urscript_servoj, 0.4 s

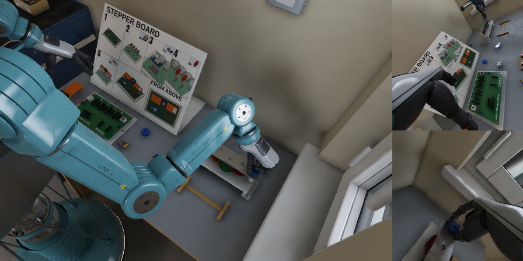R joints 5 26 35 95 -15 -100 69, 281 -637 119, 0 0 -100, -32 -95 0, 2, tips 1 35 124, 30 59 126, 6 44 71. L joints 39 20 -59 119 33 -80 18, 367 -15 180, 0 0 -100, -59 80 0, 96, tips 15 12 123, 21 -106 124, 4 -106 125. Torso joints 405. Base. Camera -119 -539 786, 57 12 -81, 31 -95 7
servoj([0.0860, 0.4553, 0.6043, 1.6580, -0.2642, -1.7375, 1.2009]) # right
rq_move(250) # right
set_thumb([0.001, 0.035, 0.124]) # right
set_index([0.030, 0.059, 0.126]) # right
set_middle([0.006, 0.044, 0.071]) # right
servoj([0.6748, 0.3551, -1.0216, 2.0767, 0.5746, -1.3920, 0.3148]) # left
rq_move(0) # left
set_thumb([0.015, 0.012, 0.123]) # left
set_index([0.021, -0.106, 0.124]) # left
set_middle([0.004, -0.106, 0.125]) # left
set_torso([0.405])
set_base([0.000, 0.000, 0.0000])

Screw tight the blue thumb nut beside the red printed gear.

servoj([0.0853, 0.4550, 0.6046, 1.6592, -0.2642, -1.7390, 1.2007]) # right
rq_move(255) # right
set_thumb([0.013, 0.038, 0.122]) # right
set_index([0.021, 0.055, 0.123]) # right
set_base([0.000, 0.000, -0.0001])
